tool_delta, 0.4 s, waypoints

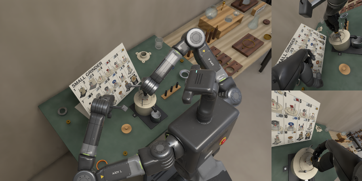R 43 1098 762, 0 100 0, 1 0 100, 15, tips 14 29 124, 24 57 125, 6 61 125, -10 43 56, -22 42 50. L -136 1076 632, 0 100 0, -8 0 -100, 30, tips 16 -16 107, 16 -78 108, 6 -44 74, -10 -40 66, -21 -39 60. Base. Camera 2078, -1 82 57, 100 1 0

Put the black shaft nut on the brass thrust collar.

R499500502500500500485t501521493i498491497m500490496r500500500l500500500 L500500500500500500501t500500500i500500500m500500500r500500500l500500500 B500500500
